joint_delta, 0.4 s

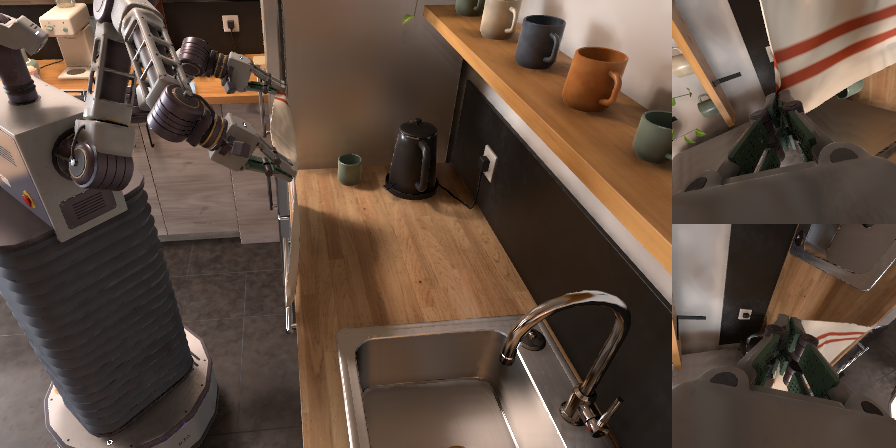R joints 148 -14 75 132 84 73 -9, 222 -663 404, 66 -44 -61, -50 34 -79, 2. L joints 74 -14 -57 90 25 -74 -51, 536 -340 392, 65 -65 -39, -28 27 -92, 2. Torso joints 385. Camera -359 -1255 898, 62 49 -61, 63 -78 1

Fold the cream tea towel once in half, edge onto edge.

R500500500500499500501498 L500500500500501499500498
